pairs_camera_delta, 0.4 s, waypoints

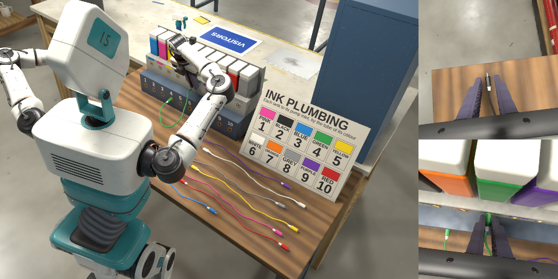R -66 -238 1579, 20 48 86, 79 43 -42, 13. L -572 -206 1669, -34 52 79, 60 -53 60, 26. Base. Camera 1071, 3 -73 -69

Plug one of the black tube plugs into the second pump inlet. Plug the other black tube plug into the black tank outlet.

R: position x=+1 y=+1 z=+0 rotation rx=+0.0 ry=+0.6 rz=+0.2 grip=+13 | L: position x=+0 y=-1 z=-1 | base forward=+0 left=+0 turn_left=+0.0
